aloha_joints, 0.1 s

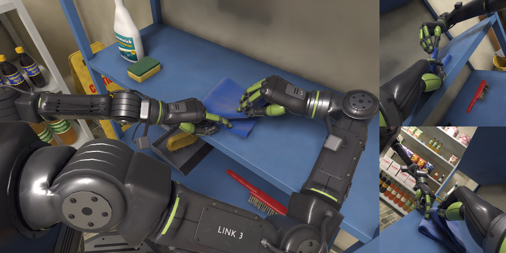R joints -24 56 56 82 140 -100 -71, 287 -481 522, 33 64 -69, 33 61 72, 0, tips 16 40 125, 21 53 126, 4 49 126, -13 47 121, -28 49 109. L joints 71 -20 -92 78 41 -29 34, 296 -393 433, 6 -48 -87, -11 87 -49, 0, tips 33 -78 94, 29 -111 121, 5 -40 64, -10 -38 59, -22 -37 55. Torso joints 243. Camera -131 -346 938, 67 0 -74, -6 -100 -5
[1.233, -0.358, -1.603, 1.361, 0.714, -0.505, 0.587, 0.00, 0.033, -0.078, 0.094, 0.029, -0.111, 0.121, 0.005, -0.040, 0.064, -0.010, -0.038, 0.059, -0.022, -0.037, 0.055, -0.418, 0.986, 0.973, 1.438, 2.446, -1.751, -1.242, 0.00, 0.016, 0.040, 0.125, 0.021, 0.053, 0.126, 0.004, 0.049, 0.126, -0.013, 0.047, 0.121, -0.028, 0.049, 0.109, 0.243]

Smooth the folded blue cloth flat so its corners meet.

[1.234, -0.359, -1.605, 1.359, 0.717, -0.505, 0.585, 0.00, 0.032, -0.078, 0.095, 0.028, -0.109, 0.122, 0.005, -0.040, 0.065, -0.010, -0.038, 0.059, -0.022, -0.037, 0.055, -0.431, 0.966, 0.994, 1.462, 2.443, -1.755, -1.231, 0.00, 0.019, 0.074, 0.109, 0.020, 0.032, 0.117, 0.005, 0.039, 0.121, -0.013, 0.047, 0.122, -0.027, 0.049, 0.109, 0.243]
